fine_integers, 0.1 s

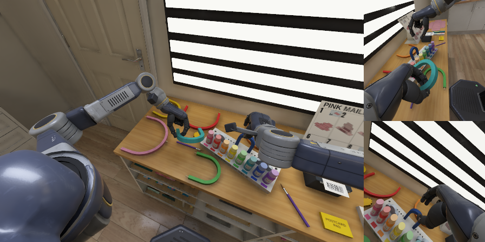R 527 -59 244, 36 9 -93, 93 0 37, 32, tips 15 23 124, 24 70 125, 6 70 125, -10 41 66, -21 40 58. L 430 189 203, -40 -19 -90, -53 85 5, 9, tips 15 -36 123, 22 -60 125, 6 -60 125, -11 -43 55, -22 -42 51. Base. Camera 107 33 653, 64 28 -72, 40 -92 0
52749,-5899,24355,20387,20633,4793,3168,1528,2336,12411,2365,6994,12519,612,7014,12542,-981,4058,6558,-2124,3982,5841,42960,18868,20335,7559,-25830,1022,922,1458,-3595,12349,2245,-6017,12511,588,-6016,12459,-1055,-4331,5549,-2200,-4180,5078,0,0,0

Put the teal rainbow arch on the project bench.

55982,-7419,22795,22139,19966,3331,3177,1543,2331,12413,2390,6935,12517,607,6951,12535,-984,4063,6567,-2148,3932,5918,39923,22027,18674,8090,-27024,760,0,1760,-6194,11149,2146,-4617,11911,493,-4716,11759,-1028,-4280,5558,-2143,-4144,5105,6,-2,0
